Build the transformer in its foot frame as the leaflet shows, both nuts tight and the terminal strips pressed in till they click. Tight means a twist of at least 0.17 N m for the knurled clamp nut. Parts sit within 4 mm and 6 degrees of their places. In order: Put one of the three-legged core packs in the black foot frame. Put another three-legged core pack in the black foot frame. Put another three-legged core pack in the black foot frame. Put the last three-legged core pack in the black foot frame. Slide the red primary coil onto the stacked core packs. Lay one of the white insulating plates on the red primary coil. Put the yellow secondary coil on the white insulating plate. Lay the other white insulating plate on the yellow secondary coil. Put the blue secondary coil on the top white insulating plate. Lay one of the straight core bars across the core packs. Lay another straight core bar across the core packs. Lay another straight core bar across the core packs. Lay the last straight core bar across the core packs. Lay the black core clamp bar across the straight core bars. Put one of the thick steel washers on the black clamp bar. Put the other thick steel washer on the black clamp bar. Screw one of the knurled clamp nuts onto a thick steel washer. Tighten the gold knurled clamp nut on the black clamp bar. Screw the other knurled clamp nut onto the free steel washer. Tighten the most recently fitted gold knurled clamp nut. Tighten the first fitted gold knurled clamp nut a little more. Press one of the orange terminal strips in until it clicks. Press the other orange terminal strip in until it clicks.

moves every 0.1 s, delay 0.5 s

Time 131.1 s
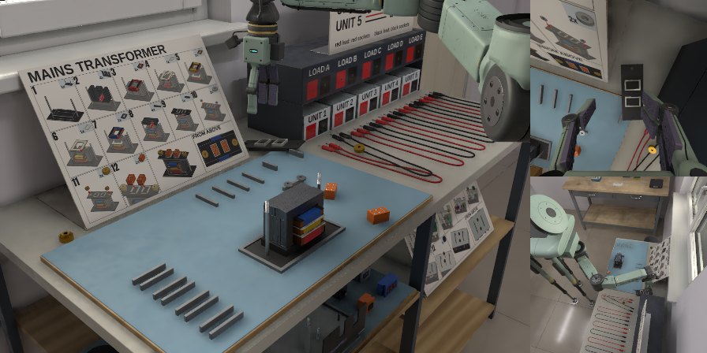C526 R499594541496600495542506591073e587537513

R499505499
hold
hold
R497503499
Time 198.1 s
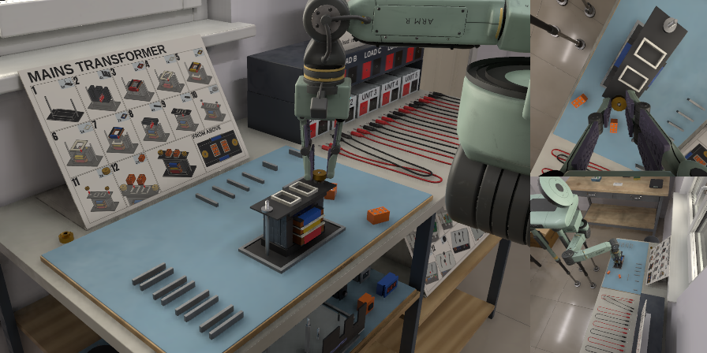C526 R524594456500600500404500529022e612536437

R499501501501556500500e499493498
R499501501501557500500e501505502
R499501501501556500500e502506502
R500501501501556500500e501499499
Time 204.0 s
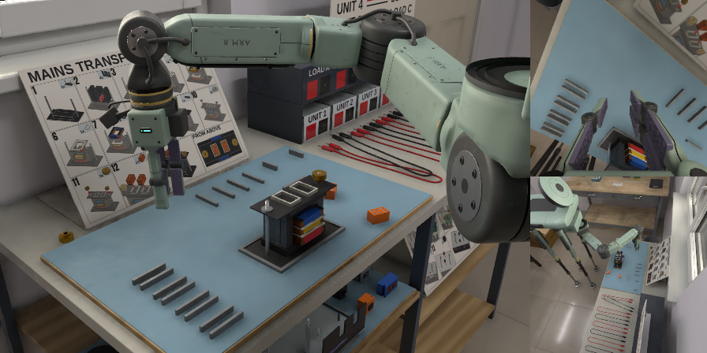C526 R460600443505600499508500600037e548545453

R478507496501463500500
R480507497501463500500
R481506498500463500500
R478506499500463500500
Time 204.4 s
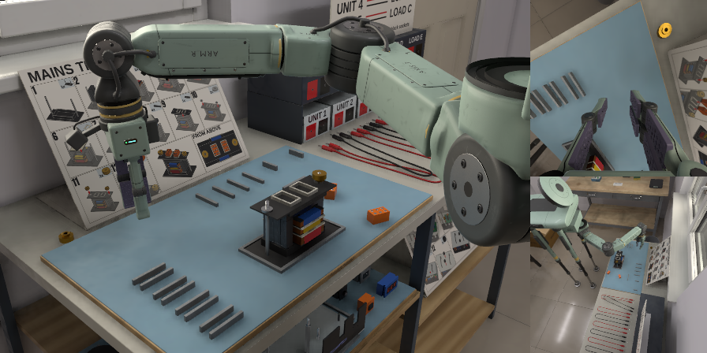C526 R449603441506600502455501589037e536547451

R474506499501463500500
R468508502501463501500
R464509507501463501500
R470509511501463501500
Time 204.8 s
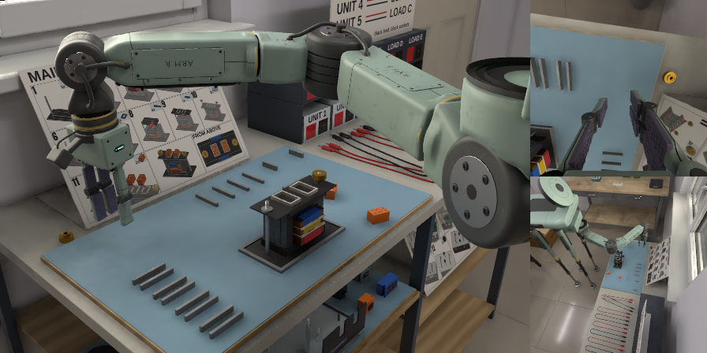C526 R441605440505600505419500558037e528548448

R479507514501464501500
R486506514501467501500
R488506512501471501500
R490511509501482500500
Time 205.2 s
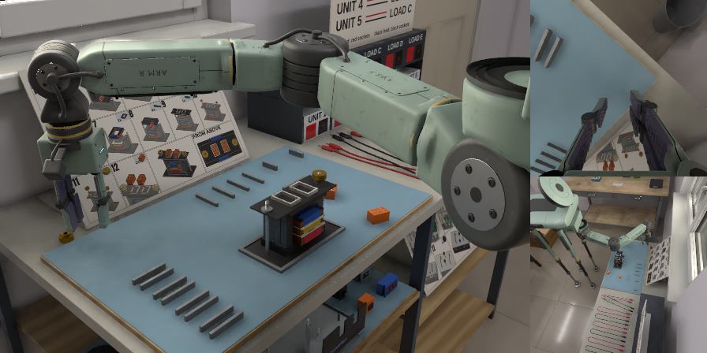C526 R428609440501600507400501501037e519550444

R491516507500492500500
R494514505
hold
R499500500
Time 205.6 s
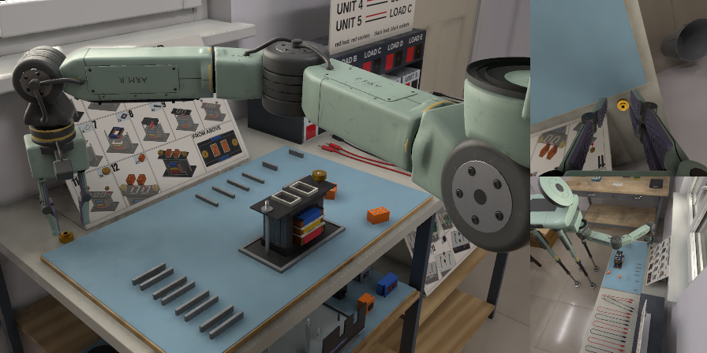C526 R419612446496600507412500452037e512552440

hold
hold
Re501494500
Re501482499
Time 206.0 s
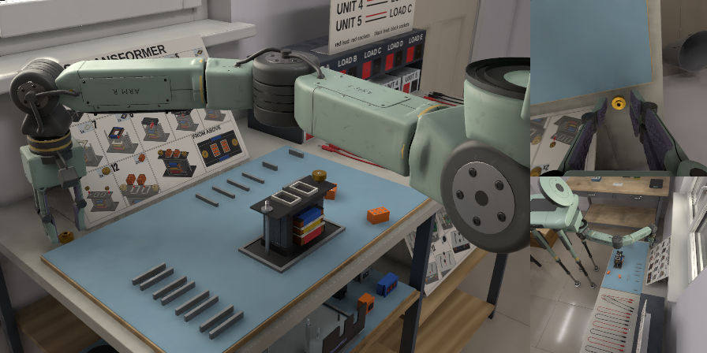C526 R416617449496600507419500442037e509555438

Re498472496
Re497470494
R500500500e497473493
Re496473491
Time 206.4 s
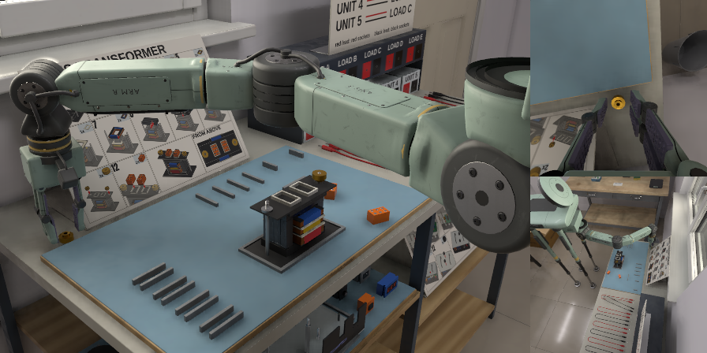C526 R415617449495600507419500442037e509555438

Re494475489
Re494475487
Re493477486
Re492479485
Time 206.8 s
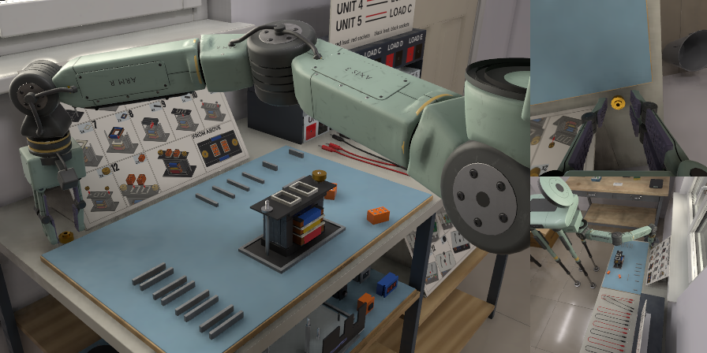C526 R415617449495600507418500442037e508545437

Re492481484
Re493484485
hold
hold
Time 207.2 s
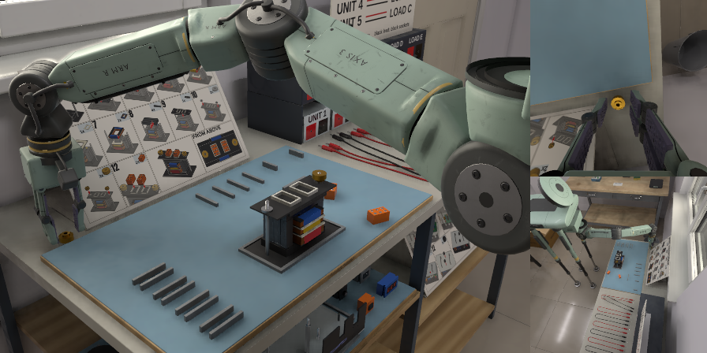C526 R416617448495600507418500442037e505535432

hold
R500503501
R500507501500501500500
R501509501e500507504
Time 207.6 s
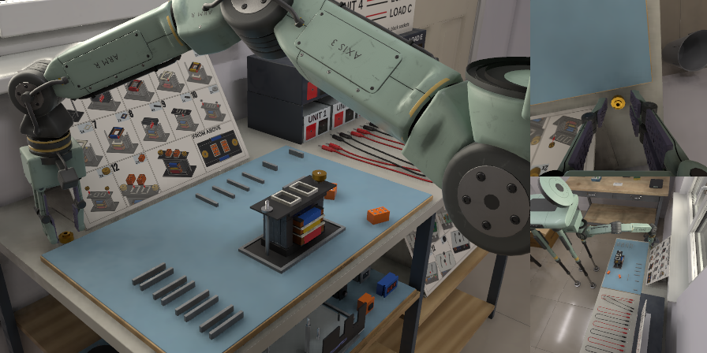C526 R415617448495600507418500442037e502526426

R501508500e502508506
R500505500
R500502500500500500479
hold
hold
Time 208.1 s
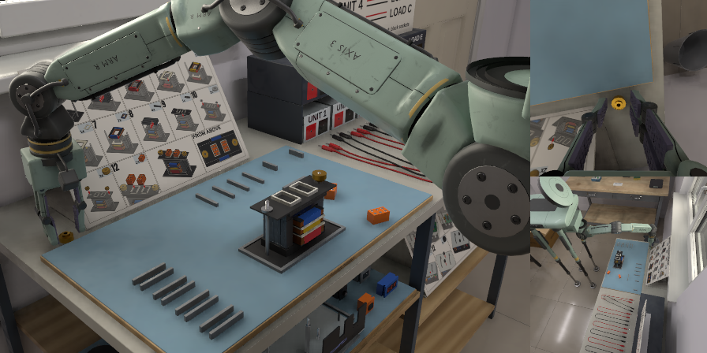C526 R416619449495600507418500443037e501527425

hold
hold
hold
hold
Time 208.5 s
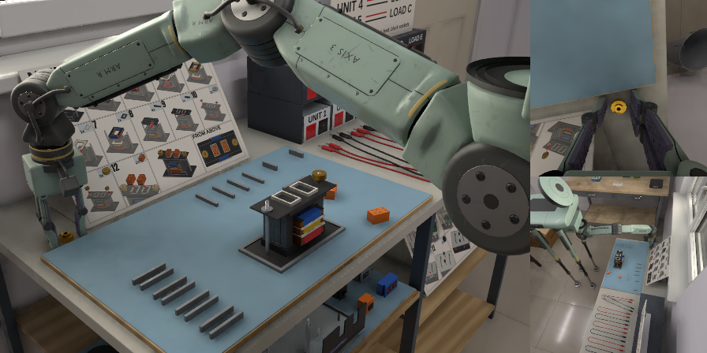C526 R416621449495600507418500443036e502529427

hold
R500498500
R502491499e506496503
R505483498e510494507
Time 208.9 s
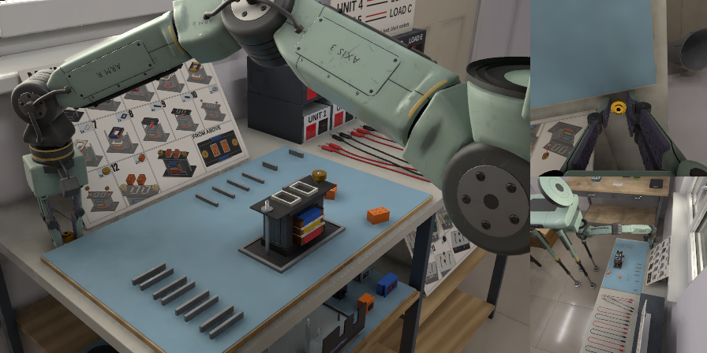C526 R416621449495600507418500443024e502529427

R509482497497503499500e512496509
R513487497493507496500e509505510
R513492497487514492500e502523511
R512494496481520490500
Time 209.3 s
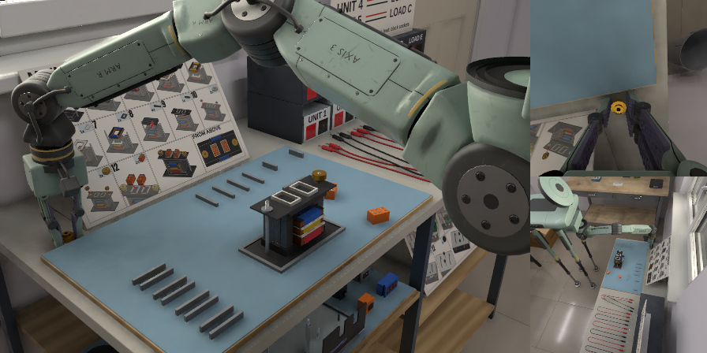C526 R416621449495600507418500443024e502529427

R513496496476523490500
R513496495475523492500
R514496495475523494500
R514495494474523496500
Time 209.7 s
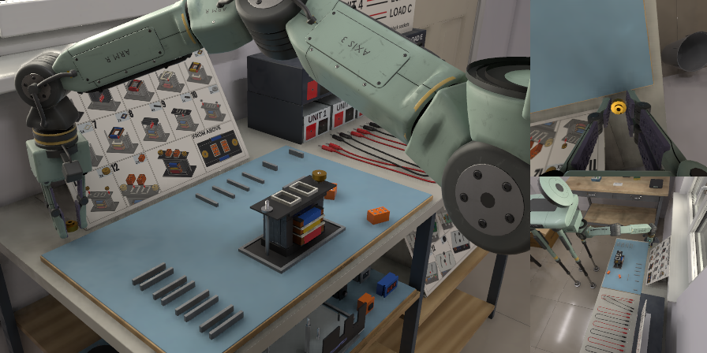C526 R419614448498600503415500447024e506528430

R515495495473524499500
R515495496473524501500
R512496496474523503500
R510497496474523505500
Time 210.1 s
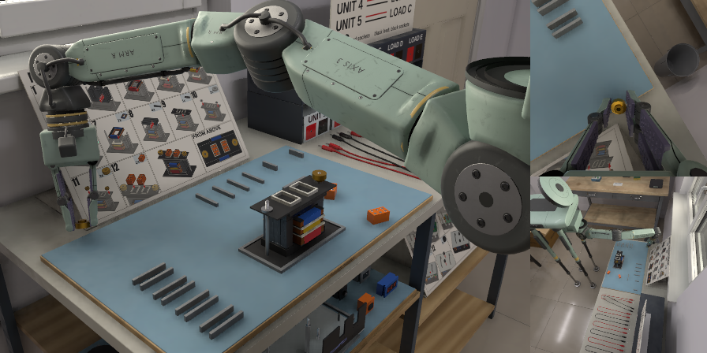C526 R424612446507596475404499472024e505540433

R509498496475523508500e557521524
R509498497476524510500e561525521
R509498498480521510500e557526514
R510500498484517510500e549526509
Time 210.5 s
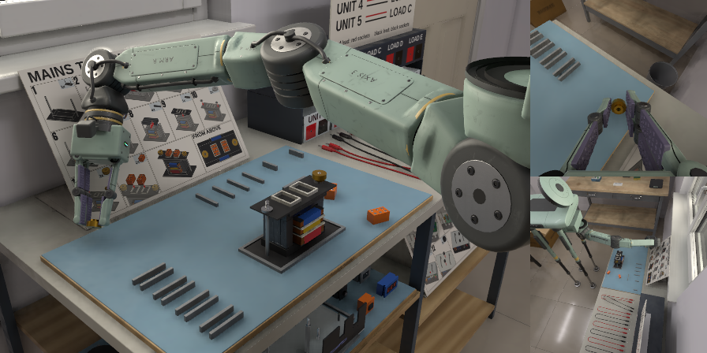C526 R431610444492577436401499512024e516549442

R512504498491510506500
R513510497497503502500
R509508498
hold
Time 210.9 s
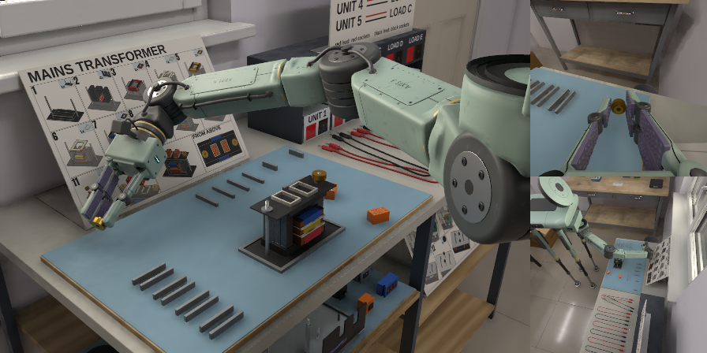C526 R435608442461547421410500545024e538558452

R500501500500500500500
hold
hold
R501502500
